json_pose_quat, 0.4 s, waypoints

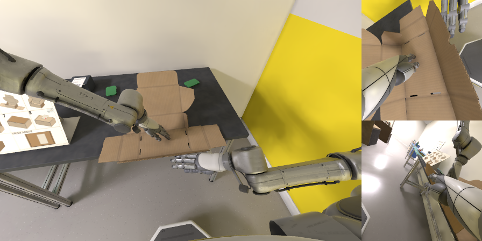R 350 -114 860, 10 26 -96, 33 90 28, 40, tips 30 104 101, 29 155 104, 5 166 110, -17 153 110. L 511 87 895, -14 41 -90, -31 85 43, 39, tips 30 -105 101, 29 -155 104, 4 -165 111, -19 -156 106. Base. Camera 129 -13 1449, 66 -10 -74, -15 -99 0
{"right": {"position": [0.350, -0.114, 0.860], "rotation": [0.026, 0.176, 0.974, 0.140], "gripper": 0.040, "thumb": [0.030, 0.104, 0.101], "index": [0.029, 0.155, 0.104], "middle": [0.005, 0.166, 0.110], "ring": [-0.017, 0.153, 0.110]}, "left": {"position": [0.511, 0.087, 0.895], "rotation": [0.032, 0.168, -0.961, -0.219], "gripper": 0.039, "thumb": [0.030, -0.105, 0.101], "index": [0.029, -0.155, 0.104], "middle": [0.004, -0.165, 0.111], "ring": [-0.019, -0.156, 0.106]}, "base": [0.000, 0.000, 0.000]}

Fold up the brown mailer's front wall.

{"right": {"position": [0.396, -0.119, 0.881], "rotation": [0.014, 0.177, 0.981, 0.083], "ring": [-0.022, 0.162, 0.095]}, "left": {"position": [0.509, 0.092, 0.886], "rotation": [0.043, 0.169, -0.951, -0.254], "gripper": 0.025, "thumb": [0.030, -0.104, 0.101], "index": [0.029, -0.156, 0.104], "middle": [0.002, -0.155, 0.121], "ring": [-0.019, -0.155, 0.106]}}
